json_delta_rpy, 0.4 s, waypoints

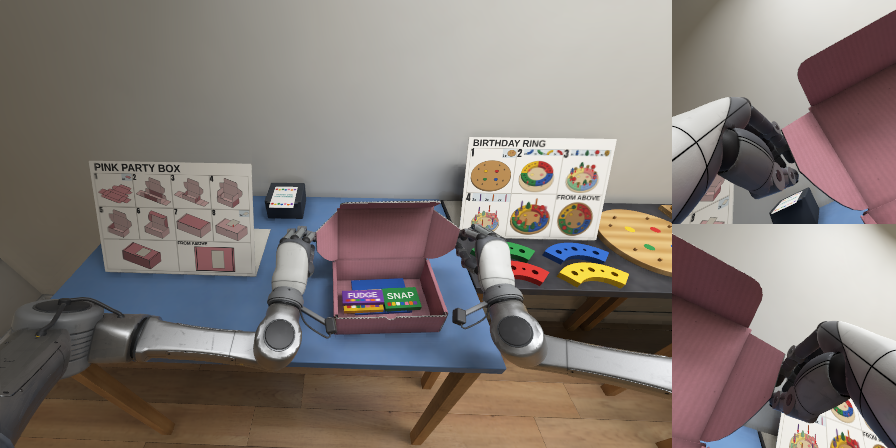R 602 -287 961, 87 11 -48, 49 -16 85, 5, tips 17 40 134, 25 62 136, 7 61 136, -11 61 132. L 594 58 961, 87 -14 -47, -48 -4 -88, 5, tips 17 -40 134, 25 -62 135, 7 -61 136, -11 -61 132. Base. Head 0 41. Camera 138 -1 1427, 75 0 -66, 0 -100 0

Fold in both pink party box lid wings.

{"right": {"position": {"x": -2.7, "y": 3.6, "z": -0.3}, "rotation": {"roll": 0.1, "pitch": 0.0, "yaw": 0.0}, "thumb": {"thumb_x": -0.4, "thumb_y": -0.2, "thumb_z": 0.0}, "index": {"index_x": -0.3, "index_y": -2.5, "index_z": -1.1}, "middle": {"middle_x": 0.0, "middle_y": -0.6, "middle_z": 0.1}, "ring": {"ring_x": 0.0, "ring_y": -0.1, "ring_z": 0.0}}, "left": {"position": {"x": -1.8, "y": -4.3, "z": 0.1}, "rotation": {"roll": 0.3, "pitch": 0.0, "yaw": 0.0}, "thumb": {"thumb_x": 0.1, "thumb_y": 0.3, "thumb_z": 0.1}, "index": {"index_x": 1.5, "index_y": 0.7, "index_z": 0.8}, "ring": {"ring_x": 0.0, "ring_y": 0.2, "ring_z": -0.7}}}
